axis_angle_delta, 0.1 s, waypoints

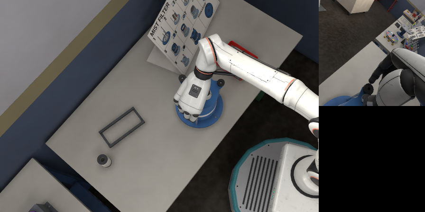R 563 -83 1058, 1 -1 -100, 21 98 -1, 17, tips 22 39 177, 22 94 179, 9 61 105, -14 57 94, -30 55 85. Camera 474 298 2308, 18 -27 -95, -95 -29 -9

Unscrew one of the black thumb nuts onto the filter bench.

position: 0.0 0.1 0.0; rotation: 0.01 -0.04 -1.00 18.2; gripper: 1.8; thumb: 0.0 0.0 -0.1; index: 0.0 0.0 0.0; middle: 0.0 0.0 0.0; ring: 0.0 0.0 0.0; little: 0.0 0.1 -0.2
